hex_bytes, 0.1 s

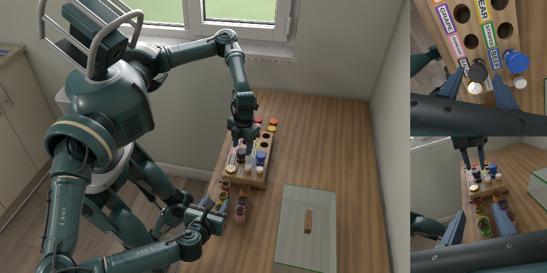R -8 820 613, 33 34 88, 94 0 -35, 48. L 91 845 867, -2 100 2, 70 2 -72, 52. Base. Camera 1752, -3 67 74, 100 5 0

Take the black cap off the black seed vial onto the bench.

8088028168008008008FC7F97FA854800800800E50800800800
